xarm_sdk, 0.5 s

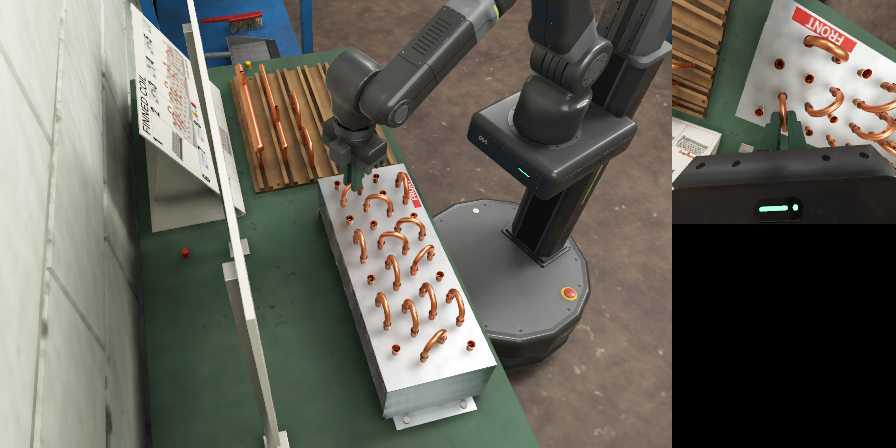R 590 -27 159, -1 0 -100, -16 99 0, 9. Base. Camera 1034 532 926, -37 -50 -78, -81 58 1
arm.set_servo_cartesian([590.3, -26.9, 159.1, 179.9, -0.4, -170.8])
arm.set_gripper_position(67)
base.move(0.0, 0.0, 0.0)

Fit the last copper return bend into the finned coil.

arm.set_servo_cartesian([590.8, -26.5, 159.2, 179.8, -0.4, -170.8])
arm.set_gripper_position(198)
base.move(0.1, 0.0, 0.0)
